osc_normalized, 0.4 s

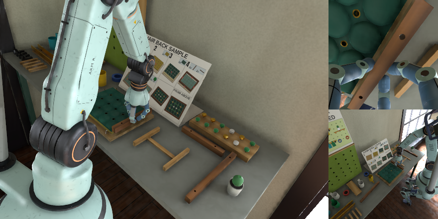R 319 36 60, 0 5 -100, -21 -98 -5, 18, tips 0 -23 147, 11 9 145, -12 9 145. Base. Camera -320 -393 678, 73 35 -59, 50 -86 12

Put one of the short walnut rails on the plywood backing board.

[0.004, 0.007, -0.027, 0.003, -0.006, 0.000, 0.95, 0.000, 0.000, 0.000, 0.000, 0.000, 0.000, 0.000, 0.000, 0.000, 0.000, 0.000, 0.000]
